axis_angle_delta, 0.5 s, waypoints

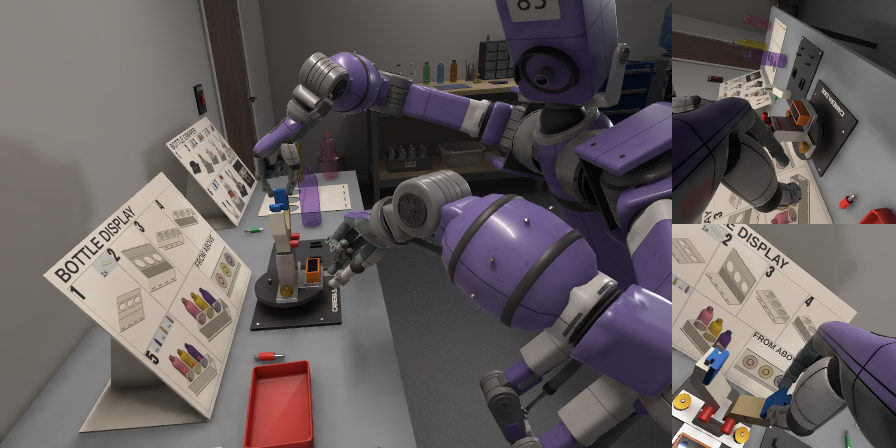R 611 -49 1087, 0 0 -100, 100 0 0, 9, tips 15 30 124, 15 63 125, 6 44 70, -10 40 62. L 514 164 1018, 67 -2 -74, -1 100 -4, 12, tips 15 -28 125, 15 -65 125, 6 -44 74, -10 -40 66. Base. Camera 504 721 1354, 0 -91 -41, -100 3 -7

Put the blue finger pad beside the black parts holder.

right position: -0.1 -0.1 1.1; rotation: 0.91 0.25 -0.34 0.3; gripper: 0.0; thumb: 0.1 1.7 -0.5; index: 0.2 -1.6 -0.5; middle: 0.0 0.0 -0.5; ring: 0.0 0.1 -0.5
left position: 0.0 0.0 0.0; gripper: 1.1; thumb: 0.0 0.0 0.0; index: 0.0 -0.1 0.0; middle: 0.0 0.0 -0.1; ring: 0.0 0.0 0.0
base: -0.1 0.0 0.0
